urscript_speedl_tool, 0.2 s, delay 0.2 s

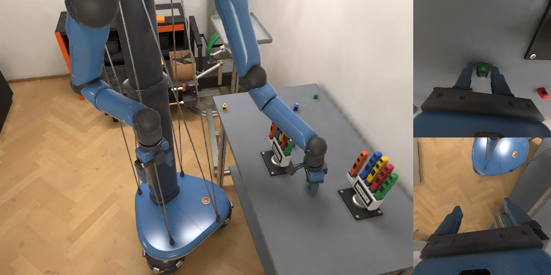R -163 781 604, 0 100 0, 73 0 68, 94. L 416 945 663, 21 98 1, -2 0 100, 42. Base. Camera 1770, 1 72 70, 100 -1 0

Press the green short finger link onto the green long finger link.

speedl(in_tool([0.000, 0.000, 0.000, 0.00, 0.00, 0.00]), a=5) # right
rq_move(0) # right
speedl(in_tool([0.001, -0.001, 0.002, 0.00, 0.00, 0.00]), a=5) # left
rq_move(168) # left
set_base([0.000, 0.000, 0.00])
